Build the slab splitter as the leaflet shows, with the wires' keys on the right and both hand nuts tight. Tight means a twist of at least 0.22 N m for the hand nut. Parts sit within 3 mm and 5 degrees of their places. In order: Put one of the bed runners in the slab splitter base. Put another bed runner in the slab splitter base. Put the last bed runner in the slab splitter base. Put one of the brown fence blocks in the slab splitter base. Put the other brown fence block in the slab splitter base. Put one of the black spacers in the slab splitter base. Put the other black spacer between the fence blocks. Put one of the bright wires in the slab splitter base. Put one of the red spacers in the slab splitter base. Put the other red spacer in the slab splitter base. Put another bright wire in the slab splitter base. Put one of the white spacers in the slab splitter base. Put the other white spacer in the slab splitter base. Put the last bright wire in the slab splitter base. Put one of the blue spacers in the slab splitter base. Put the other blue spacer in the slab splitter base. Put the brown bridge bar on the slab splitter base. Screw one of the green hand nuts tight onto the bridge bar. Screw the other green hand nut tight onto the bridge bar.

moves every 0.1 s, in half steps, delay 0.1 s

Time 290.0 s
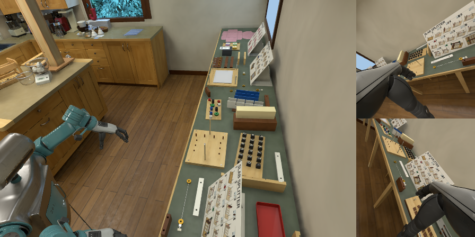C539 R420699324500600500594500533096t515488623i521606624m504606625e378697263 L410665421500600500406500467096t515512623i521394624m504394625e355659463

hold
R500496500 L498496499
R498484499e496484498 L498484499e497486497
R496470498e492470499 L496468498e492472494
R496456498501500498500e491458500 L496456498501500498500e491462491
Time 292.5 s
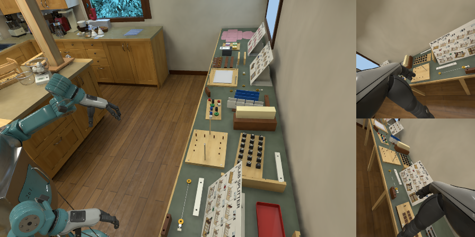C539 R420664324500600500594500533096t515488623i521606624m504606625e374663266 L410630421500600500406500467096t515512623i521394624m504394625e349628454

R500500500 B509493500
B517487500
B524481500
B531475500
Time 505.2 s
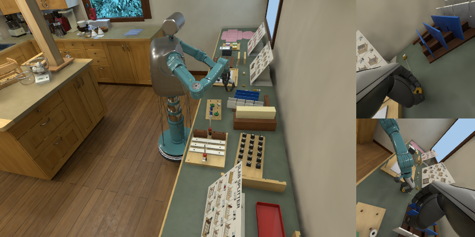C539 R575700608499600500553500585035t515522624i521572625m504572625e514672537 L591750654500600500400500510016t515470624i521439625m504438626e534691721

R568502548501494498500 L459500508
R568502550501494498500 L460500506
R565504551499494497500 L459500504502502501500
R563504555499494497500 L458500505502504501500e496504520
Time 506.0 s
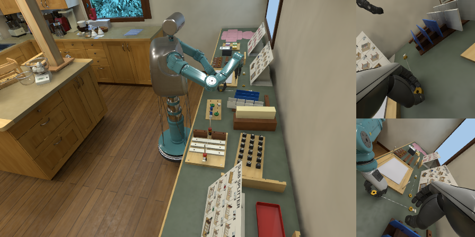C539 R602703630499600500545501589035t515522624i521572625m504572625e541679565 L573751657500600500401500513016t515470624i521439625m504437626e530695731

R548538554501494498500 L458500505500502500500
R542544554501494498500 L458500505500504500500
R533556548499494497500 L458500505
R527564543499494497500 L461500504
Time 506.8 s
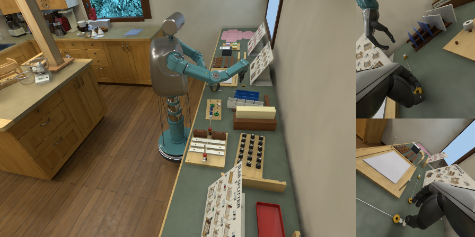C539 R616727650500600500537500593035t515522624i521572625m504572625e549682590 L560751659501600500401500516016t515470624i521439625m504438626e526699736

R503582508500494500500 Lt500487496m501507497
R501578503500494500500
R499548502
R500518500
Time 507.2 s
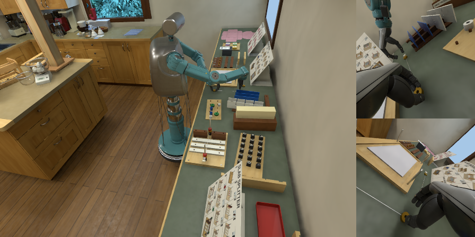C539 R616743651500600500533500594035t515522624i521572625m504572625e548687597 L560751659500600501401500516017t515470624i521439625m504438625e526699736

hold
hold
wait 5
R500504496
R501508492
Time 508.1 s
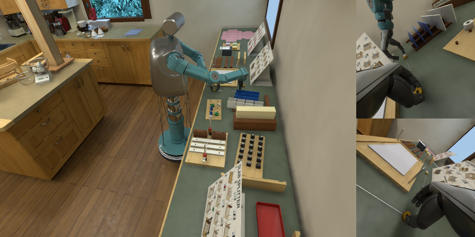C539 R616744651500600500533500594035t515522624i521572625m504572625e547687598 L560751659500600501401500516017t515470624i521439625m504438625e526699736

R500510491
R499510493
R501512494
R500514496
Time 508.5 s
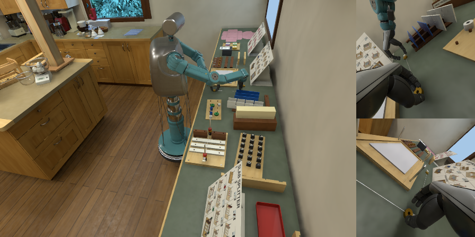C539 R616746650500600500533500594035t515522624i521572625m504572625e547688598 L560751659500600500401500516017t515470624i521439625m504438625e526699736

R499514497
R499514497
R501514498
R500514500
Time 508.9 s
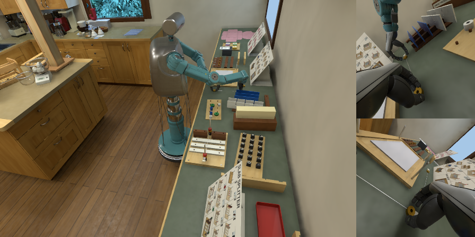C539 R616749649500600500533500594035t515522624i521572625m504572625e547688599 L560751659500600501401500516017t515470624i521439625m504438625e526699736

hold
hold
hold
Rt500505500i500495500m500495500
hold
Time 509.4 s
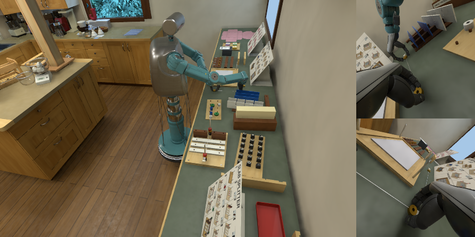C539 R616751649500600500533500594035t515522624i521572625m504572625e547689600 L560751659500600501401500516017t515470624i521439625m504438625e526699736

Ri500495500
Rt500504500i500495500m500495500
Rt500504500i500495500
Ri500495500m500495500
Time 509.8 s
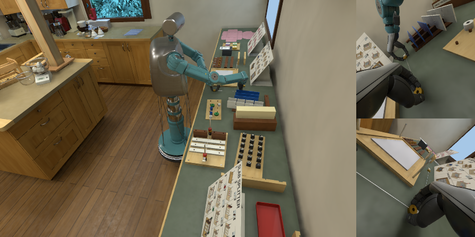C539 R616751649500600500533500594024t515527624i521566625m504566625e547689600 L560751659500600501401500516017t515470624i521439625m504438625e526699736

Rt500501500i500495500m499500500
Rt500502499i500498499m500499499
Rt501510498i499494498m500497499
Rt502518495i499490496m501495498
Rt501514496i499492497
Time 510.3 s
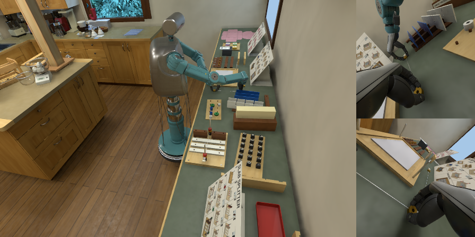C539 R616751649500600500533500594019t515529624i521562625m504563625e547689600 L560751659500600500401500516017t515470624i521439625m504438625e526699736

Ri499491497m500495498
hold
hold
Lt500487497m500508497
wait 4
R500490500 L500492500
R500482500 L500486500
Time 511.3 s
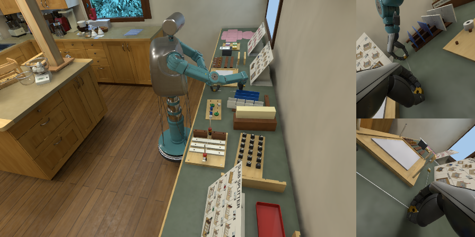C539 R616751649500600500533500594017t515530624i521561625m504563625e547689600 L560751659500600501401500516016t515470625i521439625m504438625e526699736

R500478500 L500482500e508488501
R500478500 L500482500
R500478500 L500482500
R500480500t501514496 L500484500
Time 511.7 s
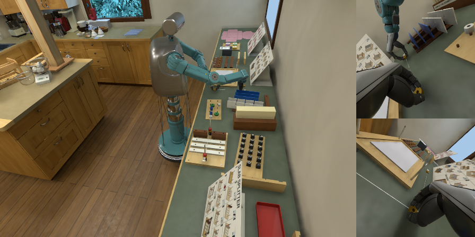C539 R616747649500600500533500594017t515530624i521561625m504563625e547688597 L560747659500600500401500516016t515470625i521439625m504438625e528697736

Rt501516495i500490497m500494498 L500490500
R502496501t501518495i500489497 L500496500
Rt501519494i500488496m501493498
hold
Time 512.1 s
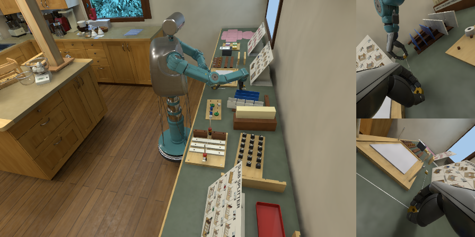C539 R616744649500600500533500594017t515531624i521561625m503563625e547688597 L560745659500600501401500516016t515470625i521439625m504438625e528696736

R500498500t501518494
hold
hold
hold
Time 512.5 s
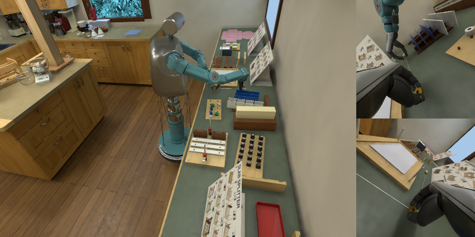C539 R616744649500600500533500594016t515531624i522561625m504563625e547688597 L560745659500600500401500516016t515470625i521439625m504438625e528696736

hold
R500486500 L498486499
R500474500e505490485 L498472499
R500466500 L499466502
R500468500 L499468502
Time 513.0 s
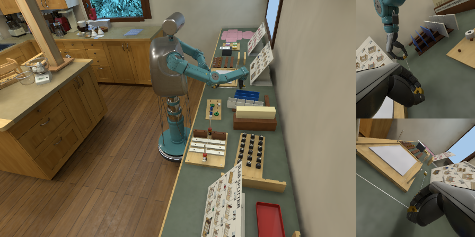C539 R616741649500600500533500594016t515531624i522561625m504563625e547687595 L560741659500600500401500516016t515470625i521439625m504438625e529696736

R501466503 L499468502
R500466500 L497468501
R500468500 L497468501
R500470500 L499470502e511482500
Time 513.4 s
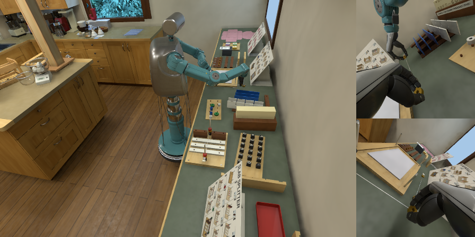C539 R616734649500600500533500594016t515531624i522561625m504563625e548685593 L560734659501600500401500516016t515470625i521439625m504438626e530693736

R499470502 L498470504t500486496i499509497m501509496
R497468501500502500500 L499468506t500487496i499507497
R496468494500510500500 L501468513500508500500
R493468486500518500500 L502470521500518500500
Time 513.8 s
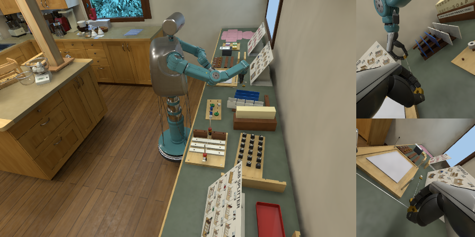C539 R616727649500600500534500594016t515531624i522561625m504563625e549683591 L560728660500600500401500517016t515470625i520439625m504438625e532690737

R490470483500522500500 L502470525500522500500i500507498
R490470483500522500500 L504468526500524500500
R489470484500522500500 L504468526499524502500
R489470486500522500500 L504468526499522502500
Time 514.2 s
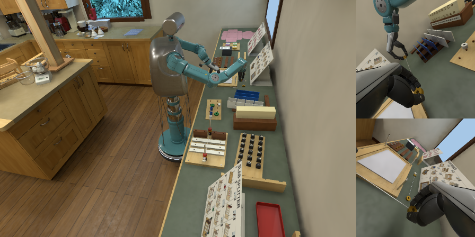C539 R614720646501600500549500587016t515531624i522561625m504563625e547683584 L561721665501600500406500533016t515470625i521439625m504438625e532686745

R486472487501524503500 L503470528500522500500
R485472489501524503500 L504470530500524500500
R484472491500522500500m500492496 L505470533500524500500
R484470493500522500500 L507472534500522500500
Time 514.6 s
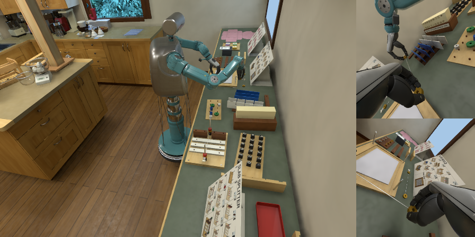C539 R611714643500600500563500578016t515531624i522561625m504563625e545683578 L561715671500600500413500549016t515470625i521439625m504438625e531680754

R481470494500522500500 L507472534500522500500e488468543
R477472498500522500500 L504474535502524501500
R476476500500524500500e498492486 L505476537500524500500
R477478503500524500500 L507478538500522500500
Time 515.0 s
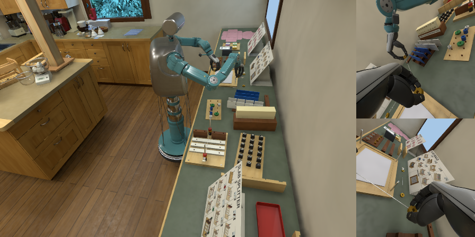C539 R606708642501600500575499566016t515531624i522561625m504563625e544683574 L563709679500600501422500563016t515470625i521439625m504438625e528674763

R474480504500522500500 L507480538499522502500
R472484505499522502500 L506482540499522502500
R472486509499522502500 L506486540500522500500
R473488512500522500500 L505490542500522500500t500486496
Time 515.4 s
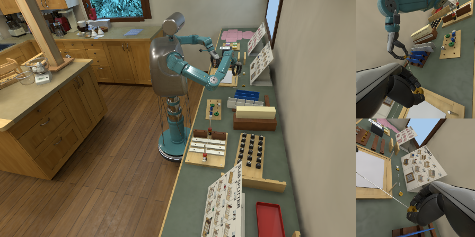C539 R601704643500600500585500552016t516531624i522561625m504563625e544682573 L564705687500600500434500575016t515470624i521439625m504438625e523670771

R470490513500522500500 L505490542500524500500
R467492514499524502500 L504492541502524501500
R469494515499524502500 L504494541502522501500t500484496i500509497m501509496
R468494517500522500500 L505496542500522500500t500486496i500507497
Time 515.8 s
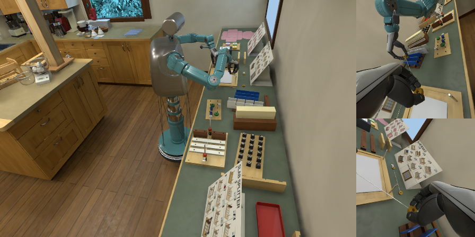C539 R594702646500600500593500537016t516531624i522561625m504563625e544683575 L565703695500600500448500585016t515470624i521439625m504438625e518668776

R466496518500522500500 L506498540500524500500t500485496i499509497
R466496518500524500500 L505498537502524501500t500483494i499510496m500511495
R465498519499524502500 L507498538502522501500t500482494i499511496
R464500521499522502500 L509500539500522500500t500485495i499509497m500510495
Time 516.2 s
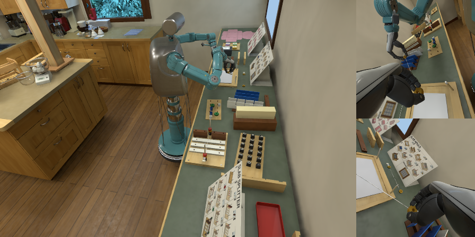C539 R587701650501600501598499520016t516531624i522561625m504563625e545684580 L566702704500600500463500593016t515469624i521439624m504438625e514667780

R465500524500522500500e510494531 L509500539500524500500t500483495i499510497m501511495
R465500524500522500500e514482528 L509500539502524501500
R465500524500522500500e517478530 L509500535502522501500
R466502522499522502500e517482532 L507502529500520500500i500511496
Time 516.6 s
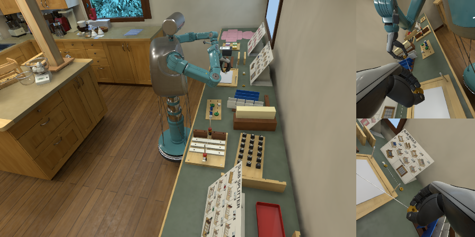C539 R579701655501600501600499503016t516531624i522561625m504562625e548684587 L568702711500600500480500598016t515470624i521439625m504438625e513667781

R478502514499514502500e510488522 L504502520500514500500
Lt500485495i500508497m500510496
R498500499 Lt500487496i499507498m500509496
Lt500485495i499508497m501510496
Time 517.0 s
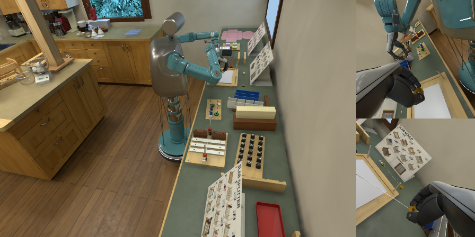C539 R576702658500600501600500495016t516531624i522561625m504563625e550681591 L569702715500600500488500599016t515470624i521439625m504438625e513667780

Lt500482494i499510496m501511495
hold
hold
Li500510497
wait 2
B499497499
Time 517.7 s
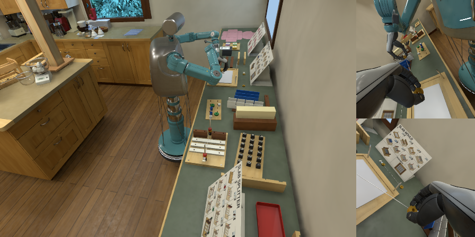C539 R575702658500600501600500495016t516531624i522561625m504563625e550681591 L569702715500600500488500599016t515470624i521440625m504438625e514667780

B498492498
Lt500484496i499508497m501510496 B497485496
Lt499488497i499506498m501509497 B495478494
Lt499487497i499507498 B494472492
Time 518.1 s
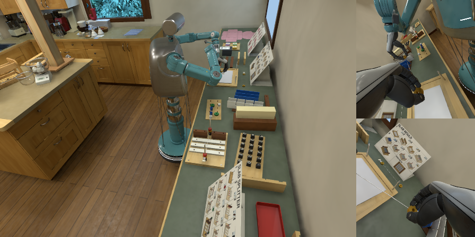C539 R575702654500600501600500495016t516531624i522561625m504563625e549681587 L569702711500600500488500599016t515470624i521440625m504438625e514667777

Lt500485495i499508497m500510496 B493467490
Lt500482494i499510496 B491461489
Lm501511495 B490456488
Lm501511495 B489451486
